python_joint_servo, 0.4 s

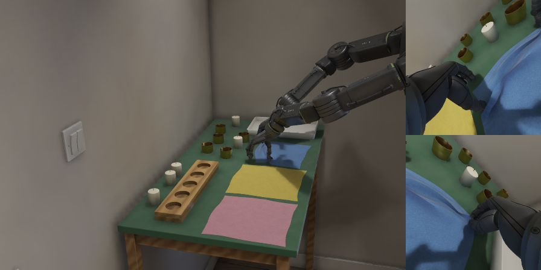R joints 74 29 -120 63 44 -28 77, 635 -213 12, 0 0 -100, 100 1 0, 0, tips 13 43 101, 17 53 104, 3 51 104, -11 50 102, -23 52 92. L joints 61 3 -93 52 31 -52 74, 621 -16 25, 0 0 -100, -100 0 0, 55, tips 13 -5 104, 17 -73 105, 3 -73 105, -11 -74 102, -22 -73 92. Torso joints 865. Base. Camera 264 1646 749, 32 -88 -35, -95 -32 -5
right.servo_j([1.294, 0.507, -2.090, 1.106, 0.765, -0.488, 1.340])
right.gripper.move(0.000)
right.move_thumb(0.013, 0.043, 0.101)
right.move_index(0.017, 0.053, 0.104)
right.move_middle(0.003, 0.051, 0.104)
right.move_ring(-0.011, 0.050, 0.102)
right.move_little(-0.023, 0.052, 0.092)
left.servo_j([1.071, 0.056, -1.629, 0.914, 0.535, -0.908, 1.287])
left.gripper.move(0.055)
left.move_thumb(0.013, -0.005, 0.104)
left.move_index(0.017, -0.073, 0.105)
left.move_middle(0.003, -0.073, 0.105)
left.move_ring(-0.011, -0.074, 0.102)
left.move_little(-0.022, -0.073, 0.092)
torso.move(0.865)
base.move(0.000, 0.000, 0.000)

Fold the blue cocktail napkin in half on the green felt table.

right.servo_j([1.293, 0.506, -2.090, 1.105, 0.766, -0.487, 1.340])
right.move_thumb(0.016, 0.061, 0.090)
right.move_index(0.017, 0.039, 0.099)
right.move_middle(0.004, 0.045, 0.102)
right.move_little(-0.023, 0.051, 0.092)
left.servo_j([1.071, 0.049, -1.625, 0.907, 0.548, -0.915, 1.279])
left.gripper.move(0.050)
left.move_thumb(0.013, -0.010, 0.104)
left.move_index(0.017, -0.068, 0.105)
left.move_middle(0.003, -0.069, 0.105)
left.move_ring(-0.011, -0.070, 0.102)
left.move_little(-0.023, -0.072, 0.092)
